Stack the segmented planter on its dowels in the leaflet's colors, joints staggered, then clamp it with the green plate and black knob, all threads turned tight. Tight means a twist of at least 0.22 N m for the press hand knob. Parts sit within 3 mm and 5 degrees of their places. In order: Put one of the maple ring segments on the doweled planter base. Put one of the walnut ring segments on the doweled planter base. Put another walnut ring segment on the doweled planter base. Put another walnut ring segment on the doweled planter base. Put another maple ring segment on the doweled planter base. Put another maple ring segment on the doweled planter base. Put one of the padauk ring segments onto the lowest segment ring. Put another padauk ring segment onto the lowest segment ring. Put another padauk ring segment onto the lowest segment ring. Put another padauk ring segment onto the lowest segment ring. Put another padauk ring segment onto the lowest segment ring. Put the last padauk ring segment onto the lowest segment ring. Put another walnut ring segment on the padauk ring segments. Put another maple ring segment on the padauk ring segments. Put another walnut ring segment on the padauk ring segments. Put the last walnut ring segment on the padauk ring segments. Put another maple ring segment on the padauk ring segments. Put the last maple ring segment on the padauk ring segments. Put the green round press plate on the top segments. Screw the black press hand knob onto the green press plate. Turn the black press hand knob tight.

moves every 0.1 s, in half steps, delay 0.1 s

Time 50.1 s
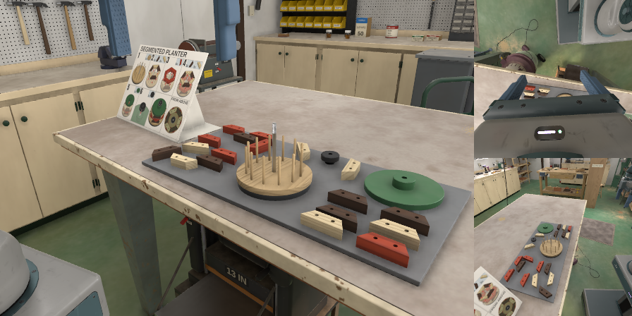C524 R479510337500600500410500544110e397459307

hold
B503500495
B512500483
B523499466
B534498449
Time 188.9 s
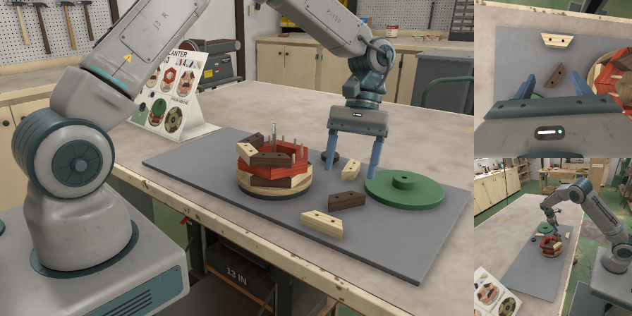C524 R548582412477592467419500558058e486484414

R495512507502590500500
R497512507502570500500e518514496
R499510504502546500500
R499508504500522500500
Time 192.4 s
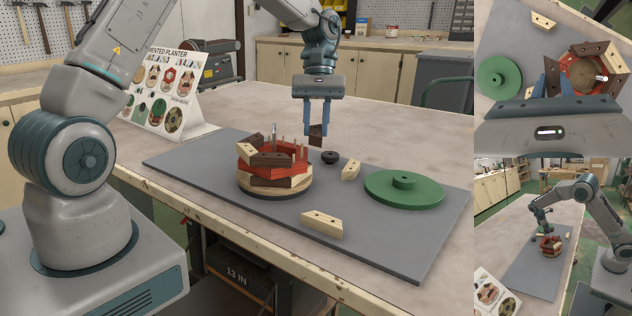C524 R535569438496592461401500511027e471476419

R478500540500444500500
R487500525500466500500
R494504511500484500500
R498510502
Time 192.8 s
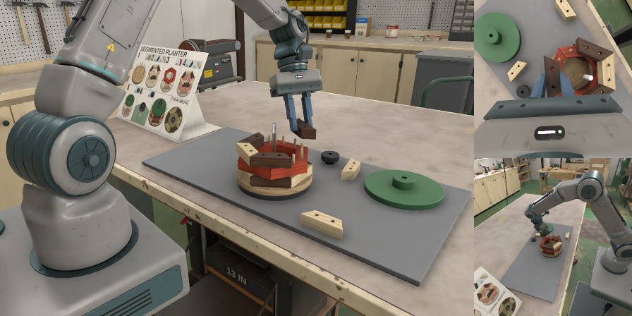C524 R530569447512592463405500468027e465473419

R500510500
R500506500
hold
R500502498
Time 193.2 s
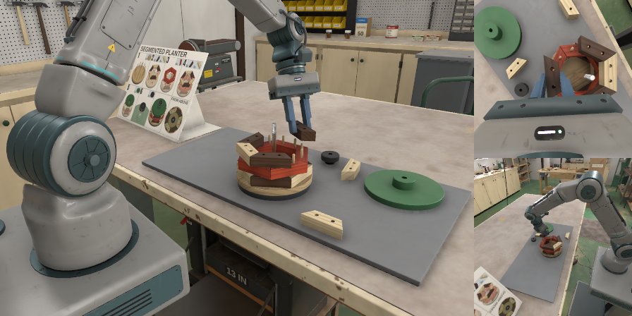C524 R530571448513592463406500466027e465473419

hold
R500502500
hold
hold
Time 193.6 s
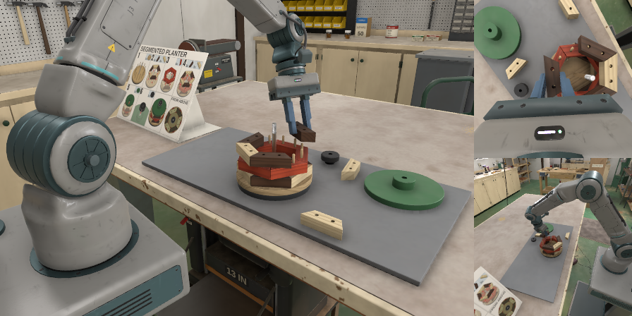C524 R530572447513592463406500466027e465473419

hold
R498500500
R497500503
R497502503
R497504503
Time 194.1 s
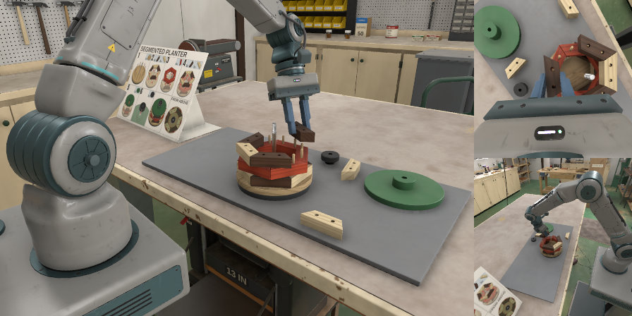C524 R529572448513592463406500466027e465473419

R498508500
R500510500
R500516500
R500520500
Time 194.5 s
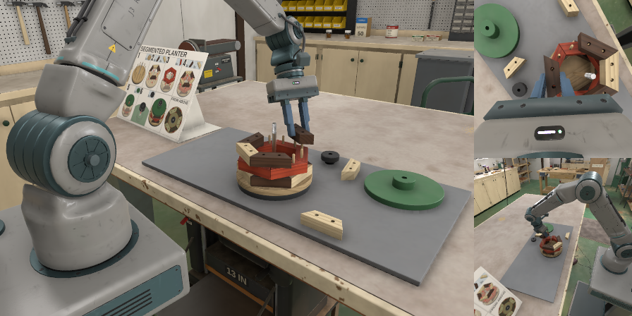C524 R529573448513592463406500466027e465474420

R500524500
R500526500
R500522500
R500512500
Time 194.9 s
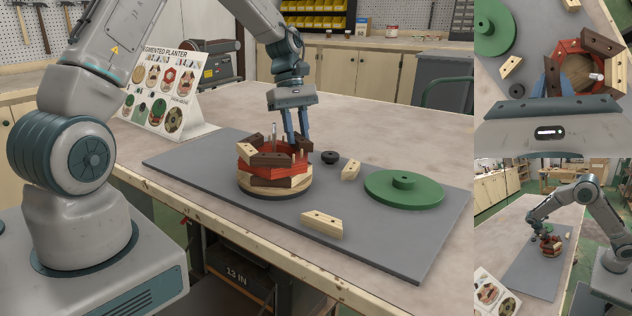C524 R529579448513592463406500466027e466475422

hold
hold
R500502500500500502511
hold
